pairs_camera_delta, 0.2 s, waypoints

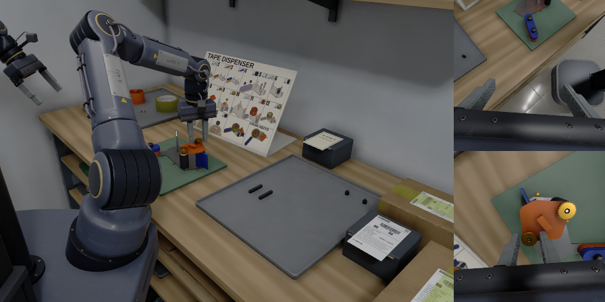R -91 -40 1165, 0 88 48, -94 16 -29, 33. L -549 -176 1130, 57 74 35, -7 47 -88, 110. Base. Camera 607, 0 -88 -47

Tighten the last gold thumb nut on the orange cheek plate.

R: position x=-1 y=-5 z=-3 rotation rx=-0.1 ry=-10.5 rz=-5.7 | L: position x=+0 y=+0 z=+0 | base forward=+0 left=+0 turn_left=+0.0
